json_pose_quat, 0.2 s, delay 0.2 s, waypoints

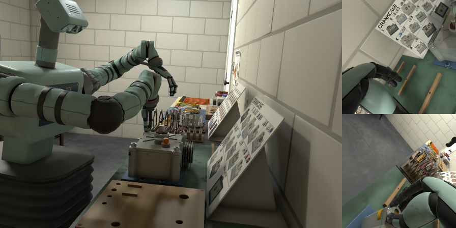R 364 171 977, 0 -1 -100, -23 97 -1, 10, tips 13 27 104, 18 48 105, 3 52 105. L 364 361 1093, 1 0 -100, -98 19 -1, 66, tips 13 0 105, 20 -79 106, 5 -78 105. Camera 741 -872 1241, -26 95 -18, 96 28 6
{"right": {"position": [0.364, 0.171, 0.977], "rotation": [0.001, -0.115, 0.993, -0.004], "gripper": 0.010, "thumb": [0.013, 0.027, 0.104], "index": [0.018, 0.048, 0.105], "middle": [0.003, 0.052, 0.105]}, "left": {"position": [0.364, 0.361, 1.093], "rotation": [0.001, -0.635, 0.773, -0.003], "gripper": 0.066, "thumb": [0.013, 0.000, 0.105], "index": [0.020, -0.079, 0.106], "middle": [0.005, -0.078, 0.105]}}

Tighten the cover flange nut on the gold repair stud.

{"right": {"position": [0.364, 0.172, 0.977], "rotation": [0.000, 0.128, 0.992, 0.001], "gripper": 0.000, "thumb": [0.014, 0.038, 0.101], "index": [0.017, 0.042, 0.103], "middle": [0.003, 0.047, 0.103]}, "left": {"position": [0.365, 0.361, 1.093], "rotation": [0.001, -0.635, 0.773, -0.002], "gripper": 0.067, "middle": [0.006, -0.079, 0.105]}}
